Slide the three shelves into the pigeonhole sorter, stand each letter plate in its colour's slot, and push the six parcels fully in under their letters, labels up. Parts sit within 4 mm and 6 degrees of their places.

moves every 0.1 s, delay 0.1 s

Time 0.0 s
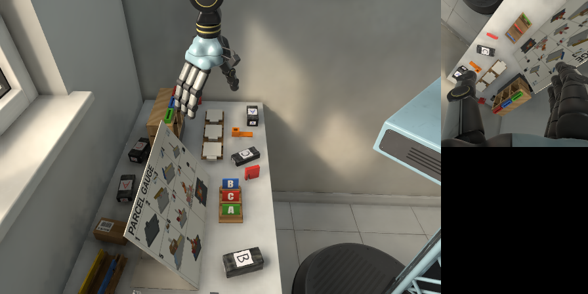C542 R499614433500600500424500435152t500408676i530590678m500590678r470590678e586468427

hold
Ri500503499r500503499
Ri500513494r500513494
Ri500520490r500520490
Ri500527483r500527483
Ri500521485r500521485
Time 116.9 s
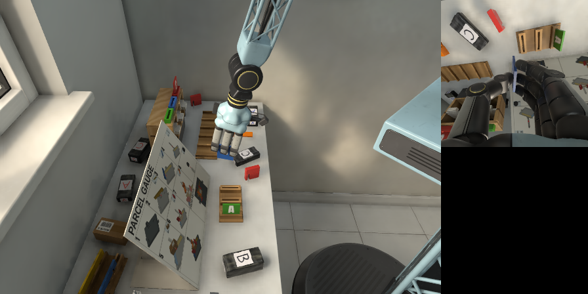C542 R510661433482598504474500404000t500488676i530510678m500510678r470510678e564486424

R489479517500515500500e508490495
R489479517500514500500
R489478517500514500500
R491479518500514500500
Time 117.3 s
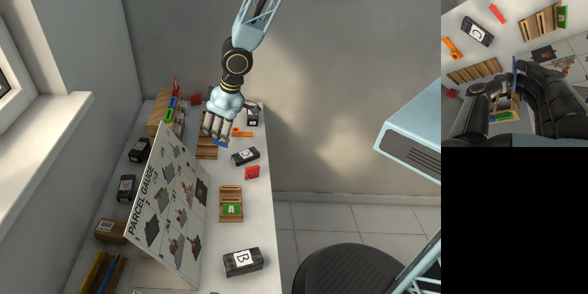C542 R506652440483598508455499411000t500488676i530510678m500510678r470510678e568482423

R491480518500514500500
R490483518500514500500
R488486519500515500500
R486491521500515500500
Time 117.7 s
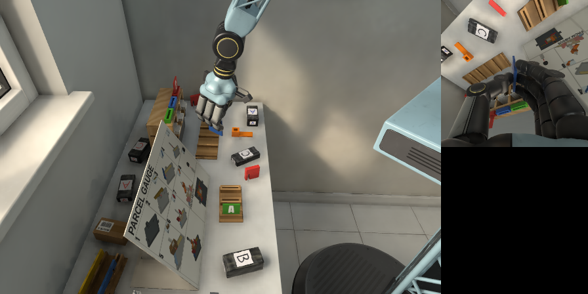C542 R502644448485598511438499422000t500488676i530510678m500510678r470510678e571479422

R486493523500514501500
R486494523500514501500
R487494522500514501500
R487494520500514501500
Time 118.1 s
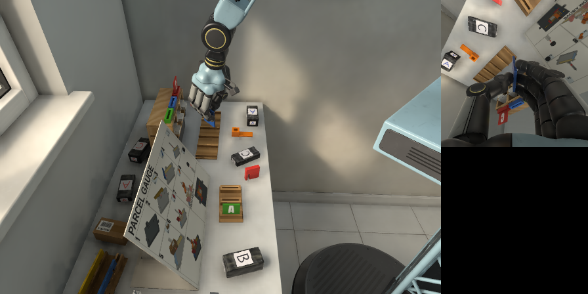C542 R496641457487598513423498436000t500488676i530510678m500510678r470510678e569480422

R486494520500514501500
R486494522500514501500
R486494522500514502500
R487494522500514502500
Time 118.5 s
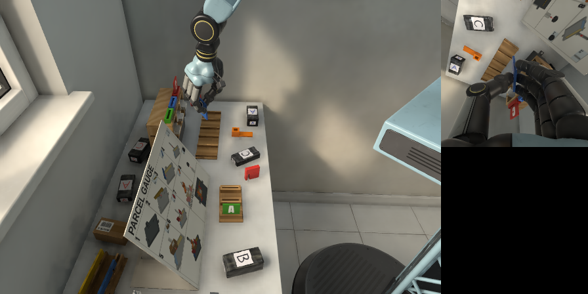C542 R490639465489598515412497452000t500488676i530510678m500510678r470510678e566483423

R487495521500514501500
R487495520500514501500
R486494520500515501500e490510496
R487494520500514501500e490511497
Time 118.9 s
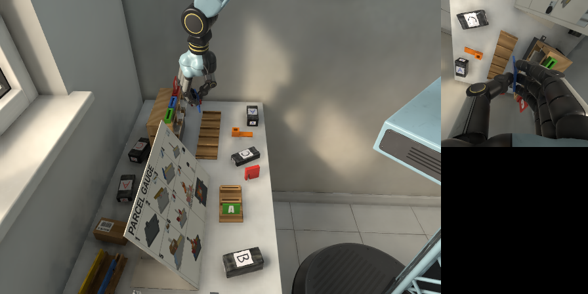C542 R485637474490598517404495471000t500488676i530510678m500510678r470510678e563487423

R488496522500514501500
R488496523500514501500
R487495522500514502500
R486495520500514502500
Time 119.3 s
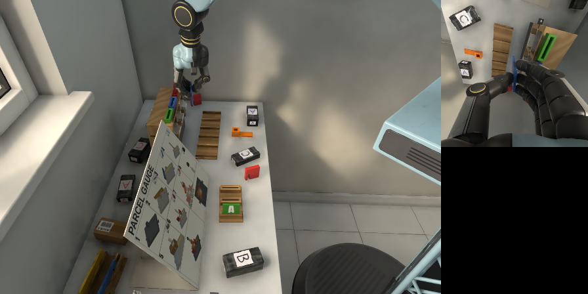C542 R480635483493598518401494491000t500488676i530510678m500510678r470510678e560491423

R484496518500512501500
R480501513500508500500
R476505506
R474508501
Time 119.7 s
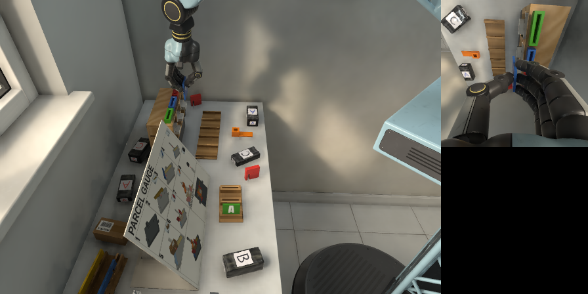C542 R473635489494598519400493506000t500488676i530510678m500510678r470510678e556497425

R474508500
R478508500
R484506500
R491503499
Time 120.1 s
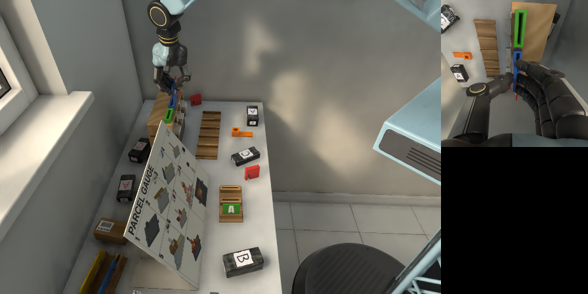C542 R463638489495598519400493506000t500488676i530510678m500510678r470510678e550506426

hold
hold
R500499501500500501500
hold
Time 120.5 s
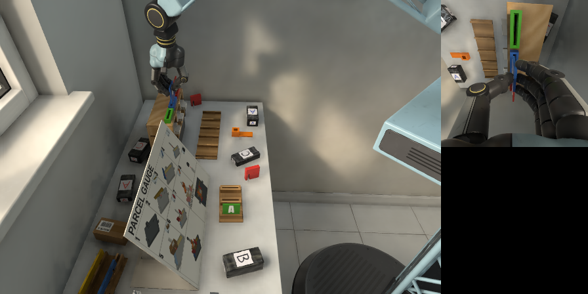C542 R461638489494598519400493505000t500488676i530510678m500510678r470510678e549508426

hold
R501500500
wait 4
R499500500
R498502501
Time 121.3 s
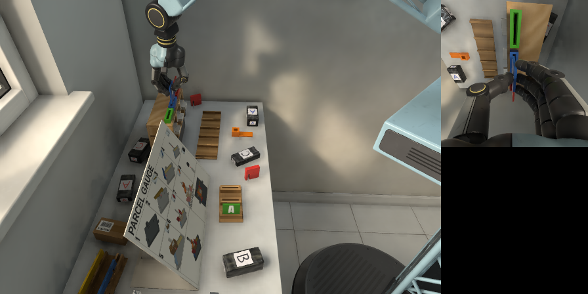C542 R461638489494598519400492505000t500488676i530510678m500510678r470510678e549508426

R498503501
R499504502
R500504501
R500505500
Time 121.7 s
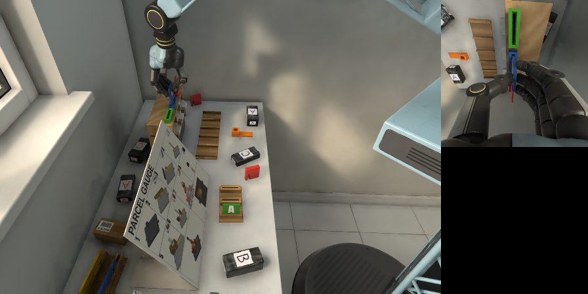C542 R461640489494598519400493505000t500488676i530510678m500510678r470510678e549509426

R500505500
R500505500
R500504501
R500503501
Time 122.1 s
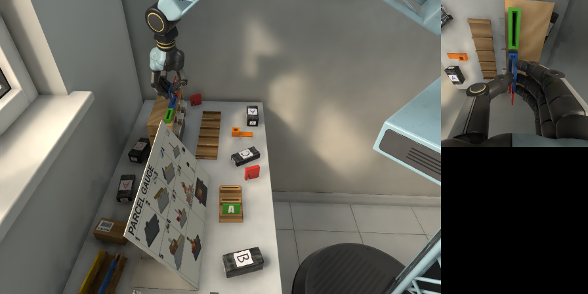C542 R461642489494598519400492505000t500488676i530510678m500510678r470510678e548511427

hold
R501501500t500522489m500486494
hold
hold
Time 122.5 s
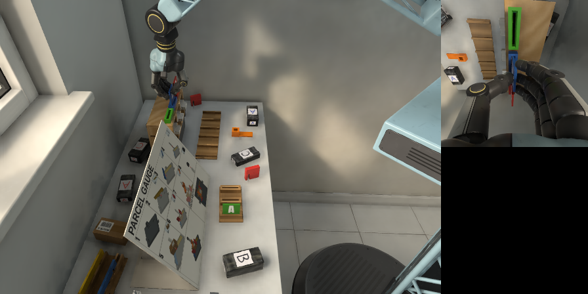C542 R461643489494598519400492505000t500488676i530509678m500510678r470510678e548511427

hold
R500500500
R500502501
R500504501
R500506501
R500506501
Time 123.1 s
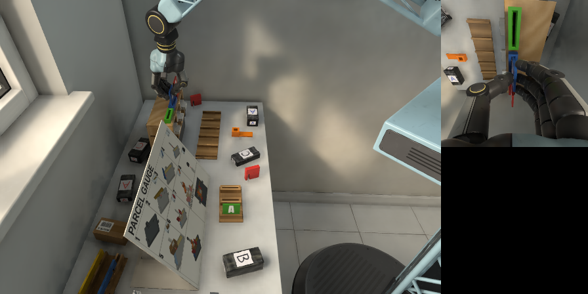C542 R460643489494598519400492505000t500488676i530509678m500510678r470510678e548512427

R500505501
R500505501
R500505501
hold
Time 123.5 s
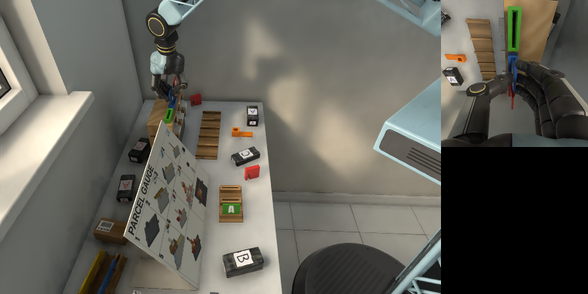C542 R460645490493598519400492505000t500488676i530509678m500510678r470510678e547513427

hold
R501504501t500511495i500494497m500493497r500493497
R501503501t500500501i500500501m500499500r500499500
R501502501t500499500i500501500m500501500r500501500
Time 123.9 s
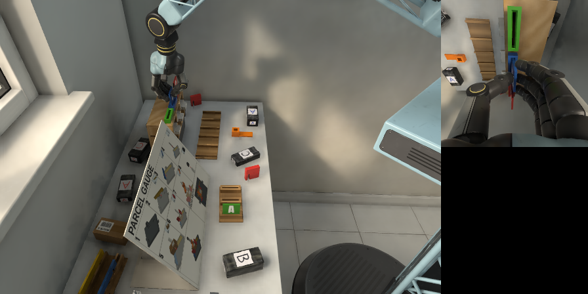C542 R460645490493598519400492505000t500488676i530509678m500510678r470510678e547513427

hold
Rt500500499i500501499m500501499r500501499
R500501500t500499500m500501500r500501500
Rt500496500i500505500m500505500r500505500
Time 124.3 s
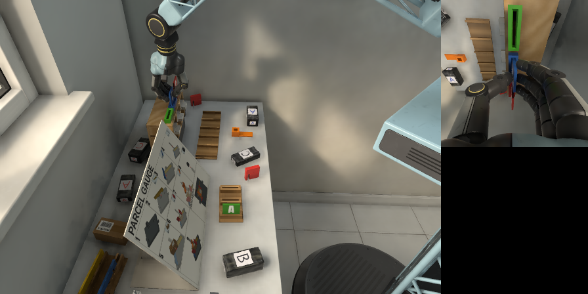C542 R460645490494598519400492505003t500485676i530511678m500512678r470512678e547513427

Rt500491499i500509500m500509500r500508500
Rt500490499i500510500m500510500r500509500
Rt500493500
Rm500503500
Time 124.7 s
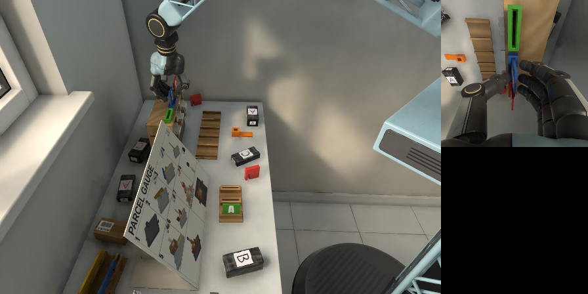C542 R460646490494598519400492505018t500479675i530519678m500519678r470519678e547513427

R501496500
R501490499
R501481499
R501472500
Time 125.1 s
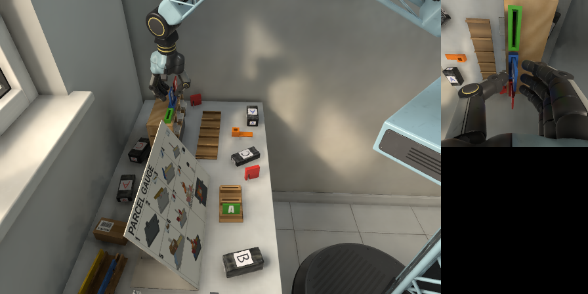C542 R460644490494598519400492505024t500475676i530522678m500522678r470522678e547512427

R506473499500497499500
R517484494500493497500
R526495488500489495500e509480493
R529497486500487494500e510480492
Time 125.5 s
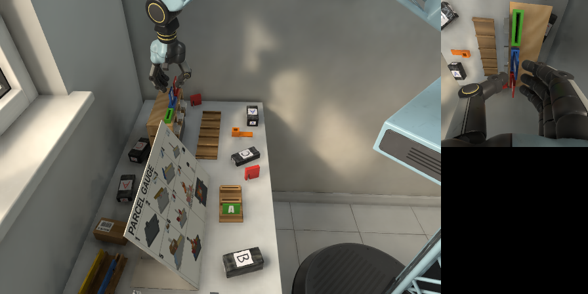C542 R463635489494598519400494501024t500475676i530522678m500522678r470522678e551505426

R527499483500487495500
R523504478500488497500
R518508473500488499500
R515508471500488500500
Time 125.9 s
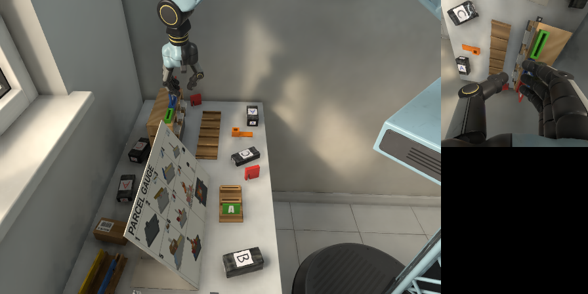C542 R474635482496598518401499483024t500475676i530522678m500522678r470522678e556496423

R515507471500488500500
R515509471499487499500
R515510471499487499500
R514510472500488500500
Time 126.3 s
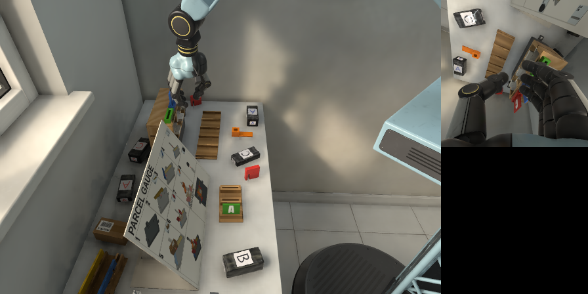C542 R480638470493598517406499466024t500475676i530522678m500522678r470522678e559491419

R514509472500488500500
R514508472500488500500
R515509471500487500500
R514509470499488500500
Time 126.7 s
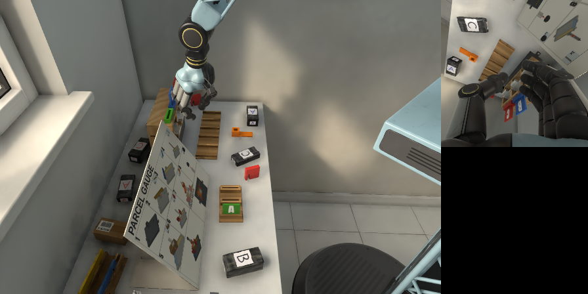C542 R486642458490598516413500450024t500475676i530522678m500522678r470522678e561487417

R514509471499488499500
R514509472500488499500
R514510473500487500500
R514508471500487500500
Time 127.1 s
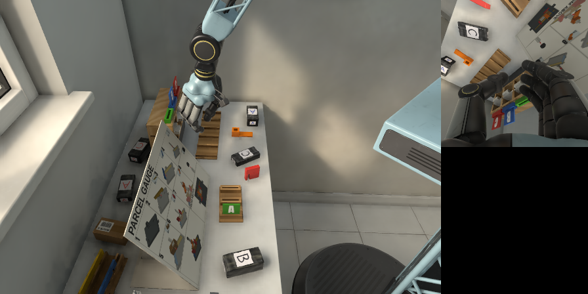C542 R491646447488598514423500436024t500475676i530522678m500522678r470522678e563484414

R514507472500488500500
R514508472500488500500
R514509473499488500500
R513510474499487500500
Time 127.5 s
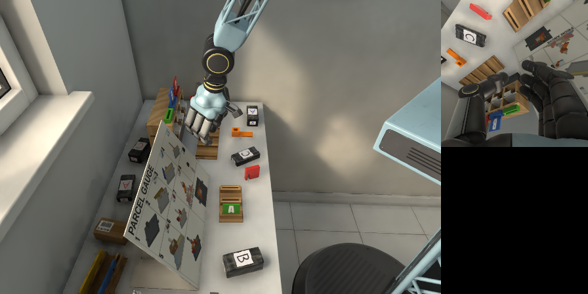C542 R497650435486598512436500424024t500475676i530522678m500522678r470522678e564482411

R513509473500487500500
R514509470500487500500
R513510469500488500500
R513516473500488500500
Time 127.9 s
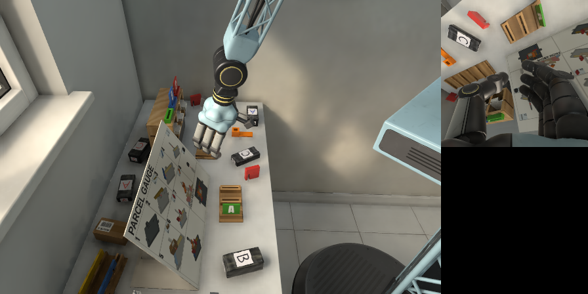C542 R502653424484598509451500413024t500475676i530522678m500522678r470522678e564482408

R512521476500488499500
R510523477499488499500
R510521477499488500500
R511521478500488500500
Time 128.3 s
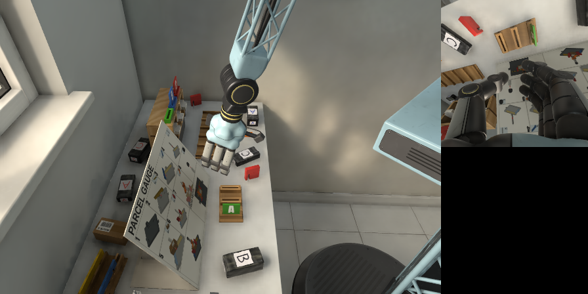C542 R507661413483598506466500406024t500475676i530522678m500522678r470522678e560485404

R510520478500488500500
R511521478500488500500
R511520480500488500500
R510520479500488500500
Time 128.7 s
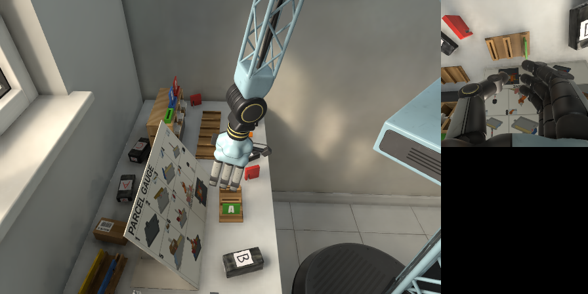C542 R511669404482598503482500402024t500475676i530522678m500522678r470522678e555490398

R508522480500489500500
R506527485500492500500
R504527492500495500500
R502522497
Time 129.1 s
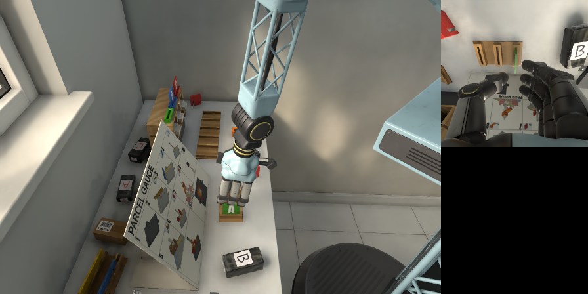C542 R514679397482598501497500400024t500475676i530522678m500522678r470522678e550497392

R500513499
R501506499
hold
R501500500
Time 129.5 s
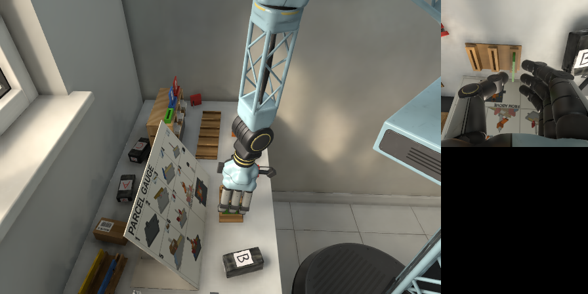C542 R515685396482598500499500400024t500475676i530522678m500522678r470522678e546503389

hold
hold
R500503500
R500507500
R500512501
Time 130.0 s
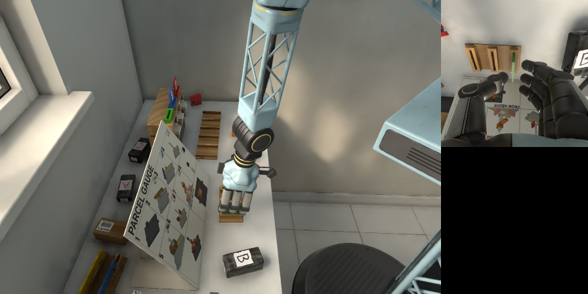C542 R515686395482598500499500400024t500475676i530522678m500522678r470522678e546504389

R500515501
R500514501
R500510500
R499505500
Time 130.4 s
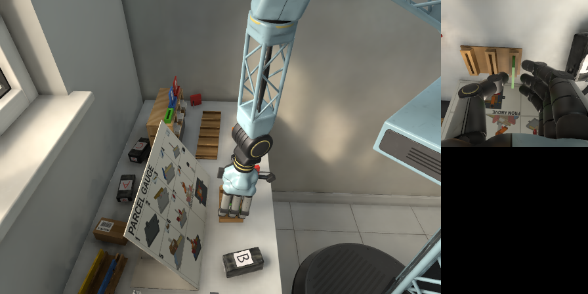C542 R515691396482598500499500400024t500475676i530522678m500522678r470522678e543509388

hold
hold
hold
R503499501t500503500i500498500m500497500r500496500
R504499502t500505500i500496500m500495500r500495500
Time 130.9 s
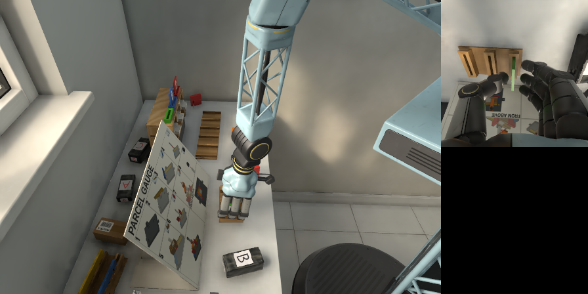C542 R514692396482598500499500400024t500475676i530522678m500522678r470522678e543510388

Rr500495500e500500505
R501499500t500505500i500496500m500495500r500495500
Rt500505500i500496500m500495500r500495500
Rt500505500i500496500m500495500r500495500
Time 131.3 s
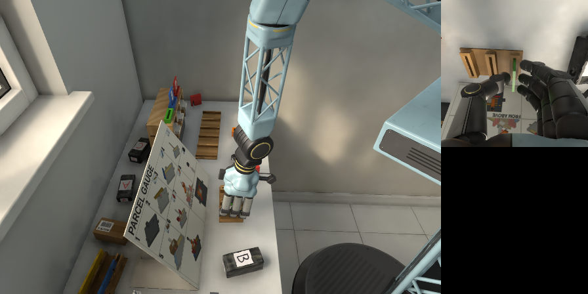C542 R515692396482598500499500400014t500480676i530518678m500517678r470517678e543510389

Rt500505500i500496500m500495500r500495500
R500500501t500505500i500496500m500495500r500495500
Rt500505500i500496500m500495500r500495500
Rt500499500i500496501m500499500r500499500
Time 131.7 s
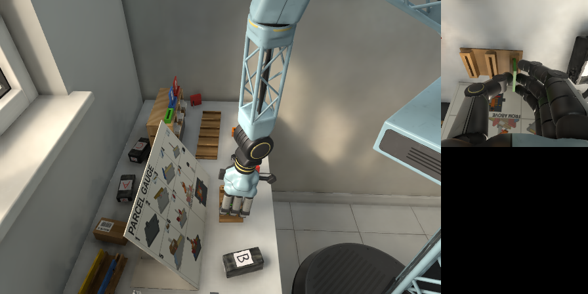C542 R515692396482598500499500400003t500485676i530514678m500512678r470511678e543509389

Ri500496500r500500499
Ri500495500
Rt500511496i500497498m500495498r500494498
Rt500520491i500494496m500490496r500489496
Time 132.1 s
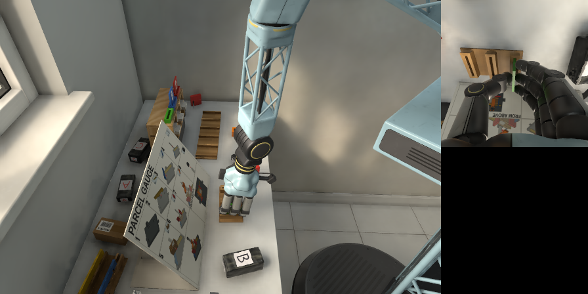C542 R515692396482598500499500400004t500484676i530510678m500511678r470511678e543509389

Rt500526488i500491495m500487495r500486495
Rt500523488i500489495m500487494
hold
Rt500522489
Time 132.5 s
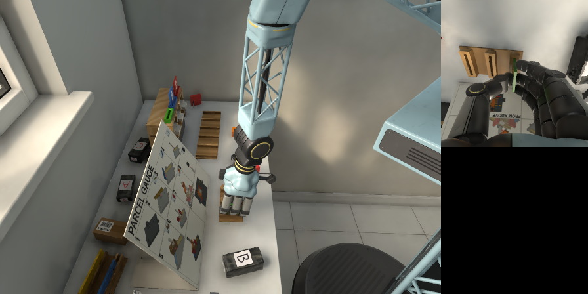C542 R515692396482598500499500400000t500488675i530510678m500510678r470509678e543510389

R500497500
R500491500
R501483500
R502474501
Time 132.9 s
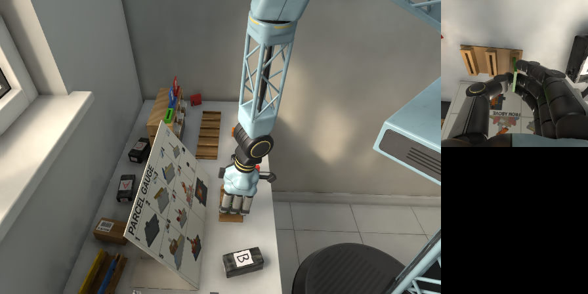C542 R515690396482598500499500400000t500488675i530510678m500510678r470509678e543508389

R502470503
R501470505
R500474509499501500500
R499479514499504500500
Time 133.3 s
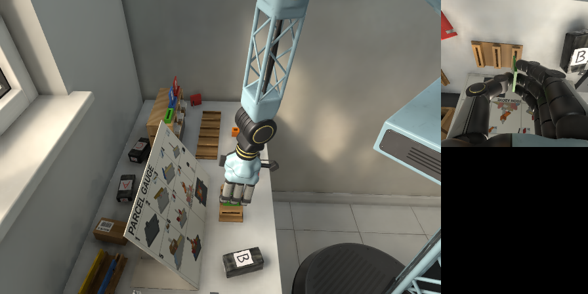C542 R516679397482598500499500400000t500488675i530510678m500510678r470509678e549498392

R496482519500506500500
R494484521500509500500
R493484523500510500500
R494484527500511500500
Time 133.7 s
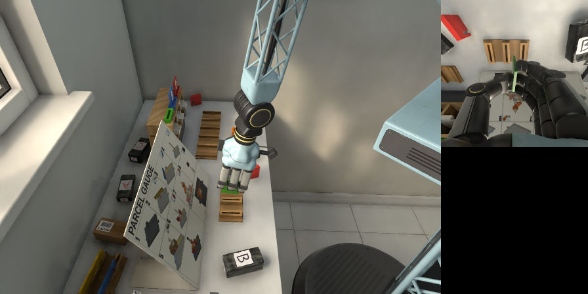C542 R514671405482598502489500401000t500488675i530510678m500510678r470509678e554492399

R495484528500511500500
R495484526500511500500
R493484525500510500500r500487494
R493485524500510499500
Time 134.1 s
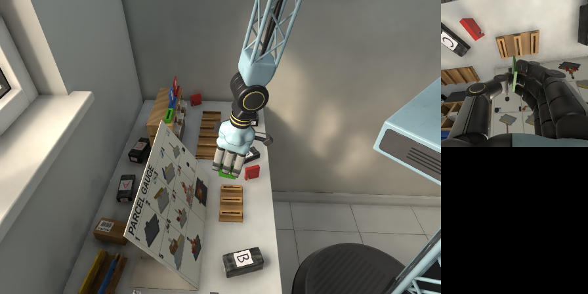C542 R512665416482598504474500403000t500488675i530510678m500510678r470509678e559487406

R493485523500511500500
R493485523500511500500
R493485523500511500500
R492485526500511500500
